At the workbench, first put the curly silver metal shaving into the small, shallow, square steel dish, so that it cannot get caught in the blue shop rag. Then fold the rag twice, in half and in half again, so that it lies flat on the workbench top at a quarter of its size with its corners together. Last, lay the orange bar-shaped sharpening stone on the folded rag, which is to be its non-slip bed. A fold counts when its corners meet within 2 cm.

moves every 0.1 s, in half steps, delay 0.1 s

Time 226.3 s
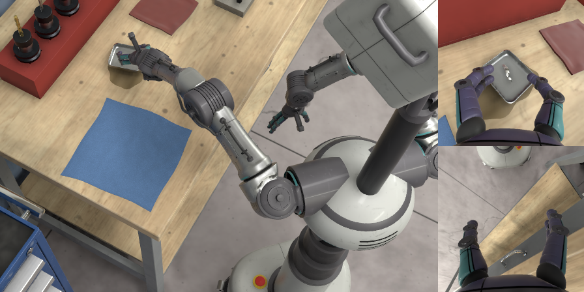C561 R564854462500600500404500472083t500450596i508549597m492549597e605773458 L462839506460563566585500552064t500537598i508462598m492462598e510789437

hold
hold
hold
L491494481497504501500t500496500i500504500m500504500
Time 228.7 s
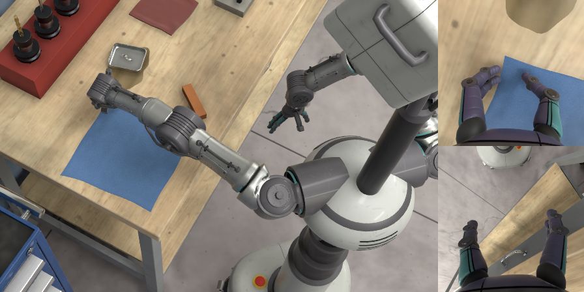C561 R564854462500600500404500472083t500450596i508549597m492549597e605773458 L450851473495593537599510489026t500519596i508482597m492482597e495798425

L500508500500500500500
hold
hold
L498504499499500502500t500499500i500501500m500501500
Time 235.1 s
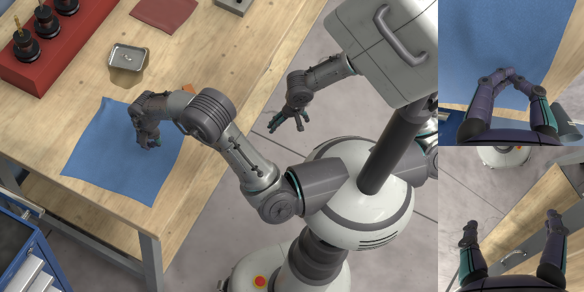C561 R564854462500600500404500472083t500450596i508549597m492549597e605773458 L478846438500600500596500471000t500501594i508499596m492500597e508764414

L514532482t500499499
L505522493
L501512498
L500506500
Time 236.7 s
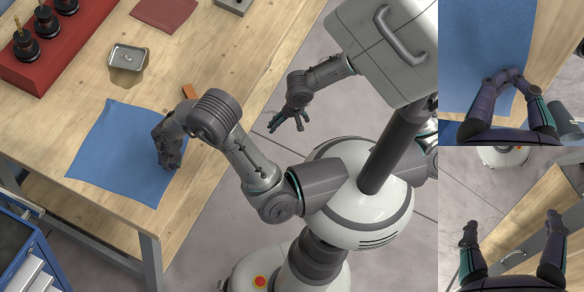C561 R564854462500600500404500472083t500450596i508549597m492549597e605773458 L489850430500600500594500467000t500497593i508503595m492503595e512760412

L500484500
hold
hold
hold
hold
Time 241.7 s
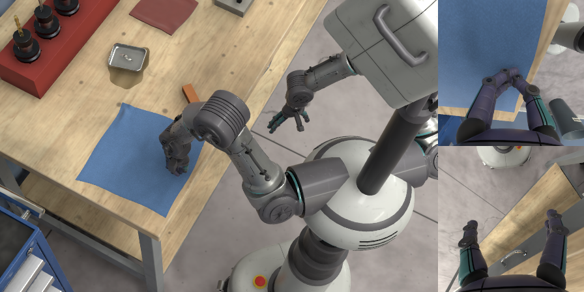C561 R564854462500600500404500472083t500450596i508549597m492549597e605773458 L493849426500600500593500463000t500495593i508504595m492503595e514757409

hold
L490478513t500506503
L476458531500498500500t500509503i500492502m500492502
L460460555503494499500t500516503i500485502m500485502
L444470576504488500500t500521503i500480502m500482502
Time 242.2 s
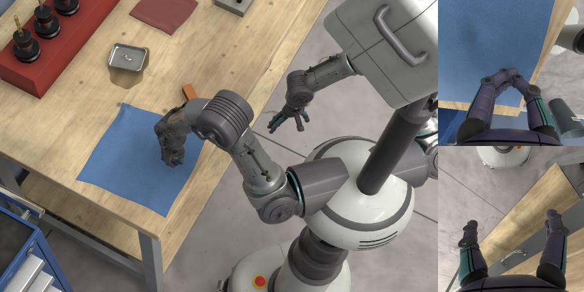C561 R564853462500600500404500472083t500450596i508549597m492549597e605773458 L488842433500600501594500465000t500497592i508502594m492501595e515757409

L436482586504486500500t500521503i500481502m500481502
L435494588504488500500t500516502i500485502m500485502
L435502588504488500500
L433510587506486500500
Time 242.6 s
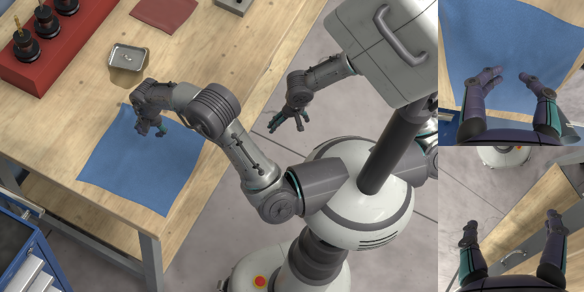C561 R564854462500600500404500472083t500450596i508549597m492549597e605773458 L474840452501600504597500474023t500517596i508483597m492483597e509767420

L437516582506486500500t500502500
L443520574504488502500
L456520557504494502500
L469518541
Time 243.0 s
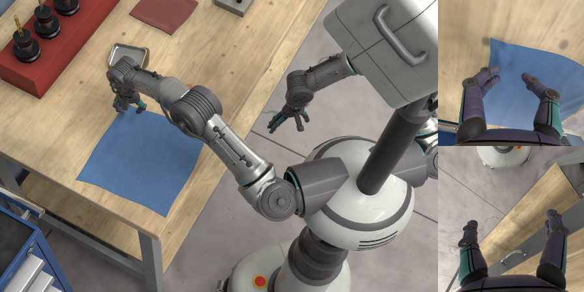C561 R564854462500600500404500472083t500450596i508549597m492549597e605773458 L462845468501600506598500482026t500519596i508482597m492482597e502788430

L484510522
L495502507
hold
hold
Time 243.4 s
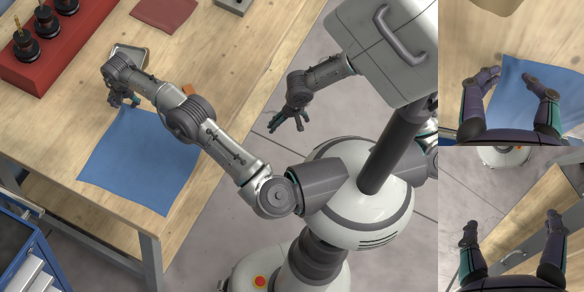C561 R564854462500600500404500472083t500450596i508549597m492549597e605773458 L460847470500600507598501482026t500519596i508482597m492482597e501796431

L503514497495498502500
L508528492490498502500
L505526493493500501500
L502518496
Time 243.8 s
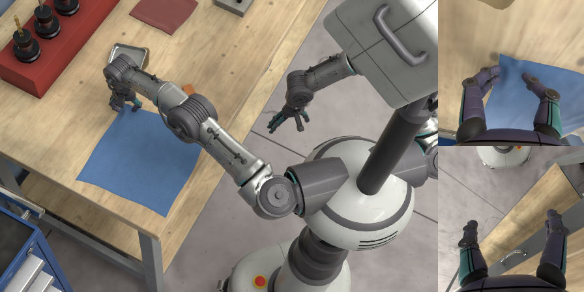C561 R564854462500600500404500473083t500450596i508549597m492549597e605773458 L461851469499600502599501483026t500519596i508482597m492482597e501797432

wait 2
L500502500
hold
Lt500499500i500502500m500502500
Lt500495500i500505500m500505500
L500504500i500505500
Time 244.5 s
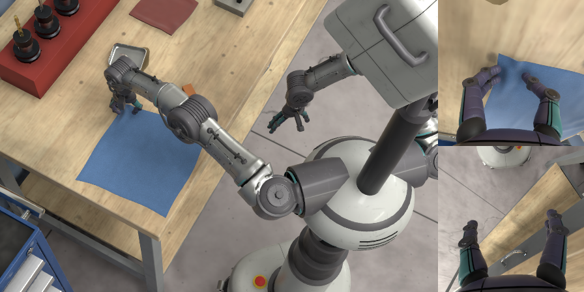C561 R564854462500600500404500472083t500450596i508549597m492549597e605773458 L460852469499600502598501483024t500518596i508483597m492483597e501797432

Lt500495500i500505500m500505500
Lt500495500i500505500m500505500
Li500505500m500505500
Lt500496500i500505500m500505500
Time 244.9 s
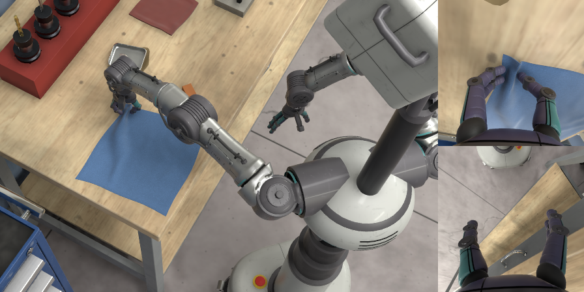C561 R564854462500600500404500472083t500450596i508549597m492549597e605773458 L461852469499600502598501483012t500512596i508489597m492488596e501798432

L501504498499500502500t500496500i500505500m500504500
Lt500496500i500505500m500504500
Lt500496500i500505500m500504500
L500504500t500496500i500505500m500504500
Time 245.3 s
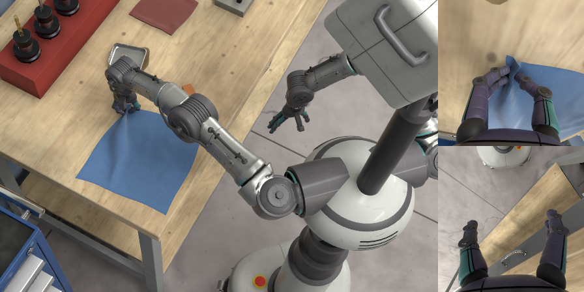C561 R564854462500600500404500472083t500450596i508549597m492549597e605773458 L461852469498600502598502483003t500508596i508495597m492493596e502797432

Lt500496500i500505500m500504500
Lt500496500i500505500m500504500
Lt500495500i500505500m500505500
Lt500500499i500506500m500505500
Lt500500499i500502499m500506499
L503504499t500498499i500503499
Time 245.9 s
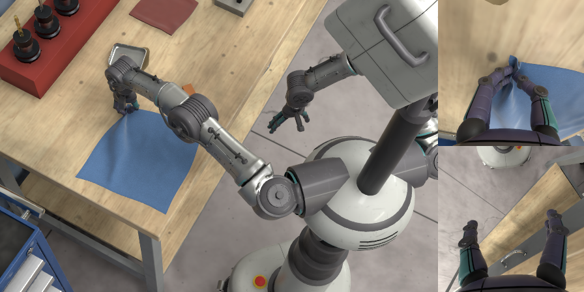C561 R564854462500600500404500472083t500450596i508549597m492549597e605773458 L460852469498600502598502483000t500508597i508498598m492496598e502797432

L508494497500502500500t500490496i500507496m500506497
L512480492500506500500t500484493i500512494m500509495
L518468488501510503500t500481489i500515491m500512492
L522460483501510503500t500482490
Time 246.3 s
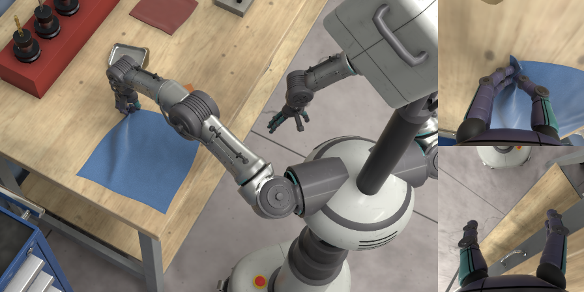C561 R564854462500600500404500472083t500450596i508549597m492549597e605773458 L462849468498600502598503480000t500506596i508498597m492498597e503788431

L521460481501510503500i500515492m500512493
L519462482501508503500
L515468485500506500500
L510474487500506500500
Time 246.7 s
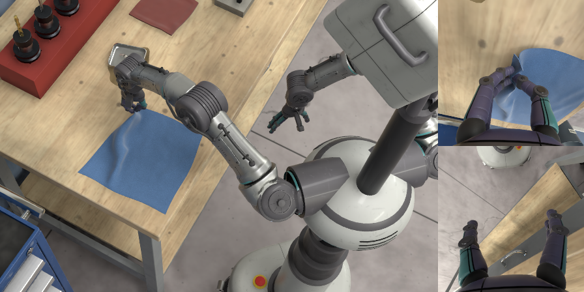C561 R564854462500600500404500472083t500450596i508549597m492549597e605773458 L467841465496600504596505473000t500506596i508499597m492498597e507777428

L506486492
L503496497
hold
hold
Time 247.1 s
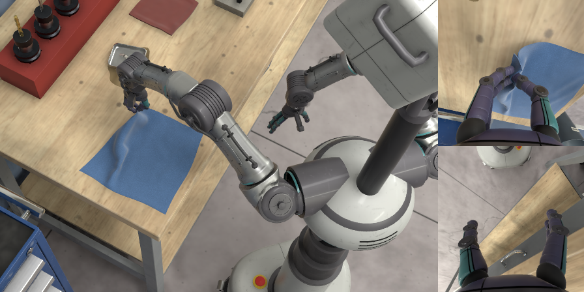C561 R564854462500600500404500472083t500450596i508549597m492549597e605773458 L468838463496600504596505471000t500506596i508499597m492498597e507775426

L509480489499504502500
L518458477499508502500
L528440470501512503500
L534432471503516503500
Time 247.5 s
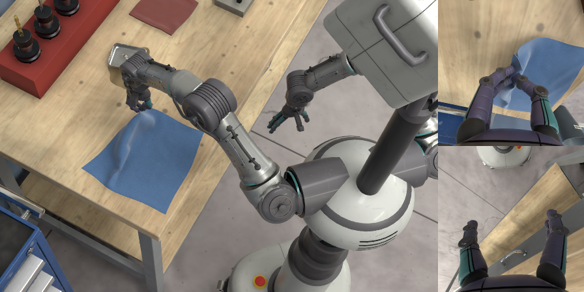C561 R564854462500600500404500472083t500450596i508549597m492549597e605773458 L471830459495600504594506466000t500506596i508499597m492498597e511767422

L540456502502522505500
L545490537501526507500
L552526541500522506500
L556554526500518504500
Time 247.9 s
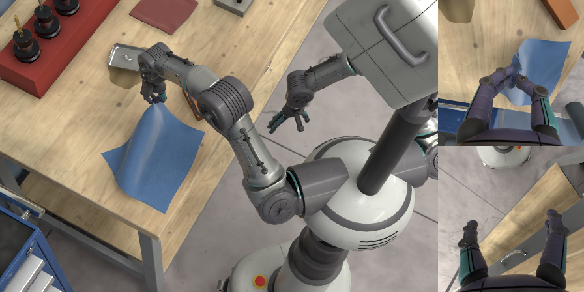C561 R564854462500600500404500473083t500450596i508549597m492549597e605773458 L480826463491599506587511452000t500506596i508499597m492498597e516762420

L558562503501516503500
L556560485501514503500
L549550477501512503500
L537538479501510503500
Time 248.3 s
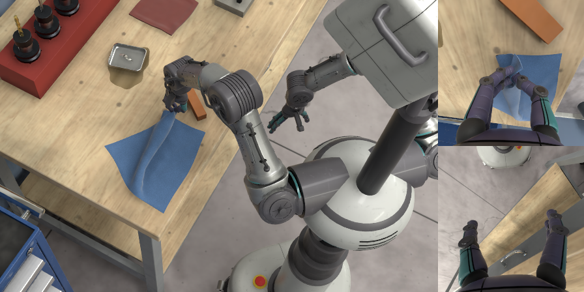C561 R564854462500600500404500472083t500450596i508549597m492549597e605773458 L492839463490599508580513442000t500506596i508499598m492498597e521762424

L519520486
L506506496500502500500
hold
hold
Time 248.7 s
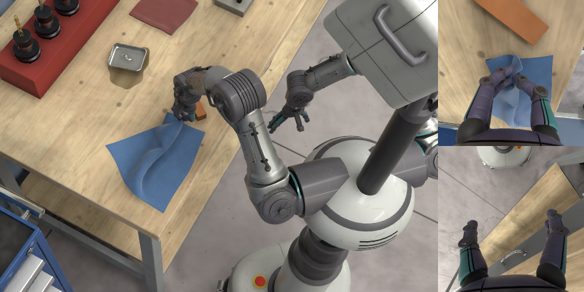C561 R564854462500600500404500472083t500450596i508549597m492549597e605773458 L496843460489599508578514439000t500506596i508499598m492498597e523761424

L506508492
L513516484
L517522479
L518526477
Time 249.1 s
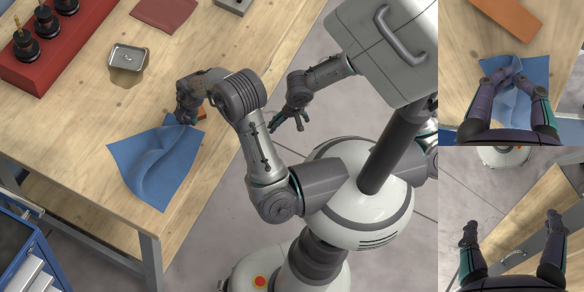C561 R564854462500600500404500472083t500450596i508549597m492549597e605773458 L498846457489599508578514439000t500506596i508499598m492498597e524761425

L514524482
L508518491
L504510495
hold
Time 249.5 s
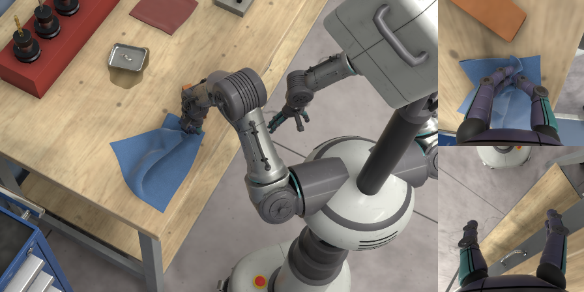C561 R564854462500600500404500472083t500450596i508549597m492549597e605773458 L500850455489599508578514439000t500506596i508499598m492498597e524762426

hold
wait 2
L502500501502500501500t500487493i500510494m500508495
L510500496t500499498i500498498m500497499
L520498489t500511500i500486499m500486500
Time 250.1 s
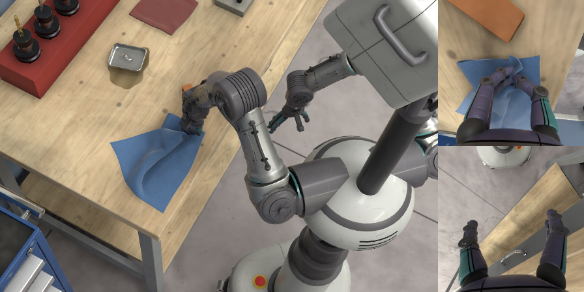C561 R564854462500600500404500472083t500450596i508549597m492549597e605773458 L501850455489599509578514439000t500506596i508498597m492498597e524762426

L528498486t500514500i500483499m500484500
L532496485t500514500i500484500m500486500
L535492484t500507500i500492500m500492500
L532486485t500502500m500497500
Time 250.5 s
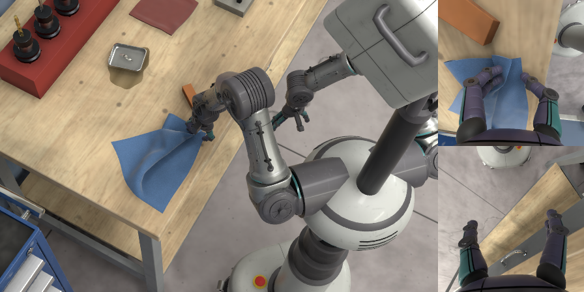C561 R564854462500600500404500472083t500450596i508549597m492549597e605773458 L508849451489599509578515439027t500520596i508482596m492482596e529759424

L524476489
L516466494
L505462498
L498464499
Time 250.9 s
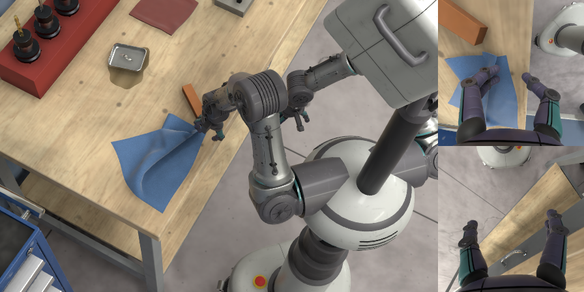C561 R564854462500600500404500472083t500450596i508549597m492549597e605773458 L512843450489599509578515439027t500520596i508481596m492481596e533754419

L497476501
hold
hold
hold
Lt500515500m500488501
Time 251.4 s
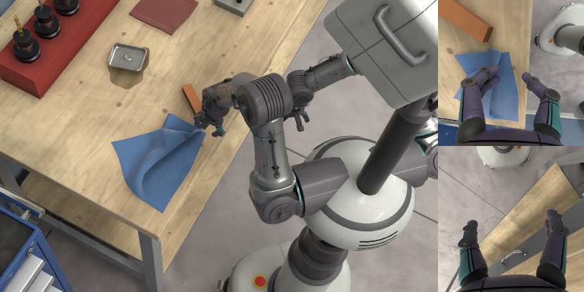C561 R564854462500600500404500472083t500450596i508549597m492549597e605773458 L511840450489599509578514439027t500520596i508481596m492481596e534753417

Lt500512501
Lt500510500m500488500
Lt500510499m500488499
Lt500509499m500488498
